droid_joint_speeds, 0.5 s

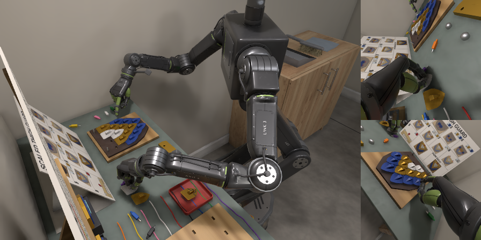R joints 41 15 -31 84 53 -74 -28, 552 -42 52, 5 9 -99, 51 85 10, 0, tips 33 78 94, 29 110 121, 5 40 64, -10 37 59, -22 38 55. L joints 3 56 -2 101 74 -59 -51, 463 381 31, 25 14 -96, -61 79 -5, 5, tips 15 -35 124, 24 -55 125, 7 -56 125, -10 -40 61, -20 -39 54. Torso joints 407. Base. Camera 293 935 753, 0 -78 -63, -100 2 -2

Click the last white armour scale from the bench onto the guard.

[0.00, 0.00, 0.00, -0.01, 0.00, 0.00, 0.00, 1.00, 0.000, 0.000, 0.000, 0.000, 0.000, 0.000, 0.000, 0.000, 0.000, 0.000, 0.000, 0.000, 0.000, 0.000, 0.000, 0.39, 0.05, -0.16, 0.11, -0.01, -0.28, 0.33, 1.00, 0.000, 0.000, 0.000, 0.000, 0.000, 0.000, 0.000, 0.000, 0.000, 0.000, -0.002, -0.006, -0.002, -0.003, -0.005, 0.000, 0.000, 0.000, 0.000]
